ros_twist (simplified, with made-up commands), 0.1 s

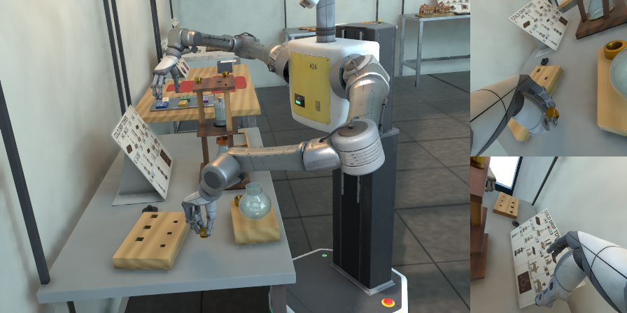R 441 -520 315, 0 0 -100, 92 39 0, 89, tips 10 -1 133, 26 104 135, 7 104 135, -11 44 71. L 616 166 69, 0 0 -100, -33 94 0, 17, tips 16 -33 134, 26 -66 135, 6 -66 135, -11 -45 61. Base. Camera 1035 1279 727, -41 -84 -35, -89 46 -7

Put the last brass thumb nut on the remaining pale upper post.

right_twist: {linear: {x: 0.000, y: 0.000, z: 0.000}, angular: {x: 0.00, y: 0.00, z: 0.00}}
right_gripper: {position: 0.089}
right_thumb: {thumb_x: 0.000, thumb_y: 0.000, thumb_z: 0.000}
right_index: {index_x: 0.000, index_y: 0.000, index_z: 0.000}
right_middle: {middle_x: 0.000, middle_y: 0.000, middle_z: 0.000}
right_ring: {ring_x: 0.000, ring_y: 0.000, ring_z: 0.000}
left_twist: {linear: {x: -0.001, y: 0.000, z: 0.056}, angular: {x: 0.00, y: 0.00, z: 0.00}}
left_gripper: {position: 0.002}
left_thumb: {thumb_x: 0.000, thumb_y: 0.000, thumb_z: 0.000}
left_index: {index_x: 0.000, index_y: 0.000, index_z: 0.000}
left_middle: {middle_x: 0.000, middle_y: 0.000, middle_z: 0.000}
left_ring: {ring_x: 0.000, ring_y: -0.010, ring_z: -0.008}
cmd_vel: {linear: {x: 0.000, y: 0.000}, angular: {z: 0.00}}
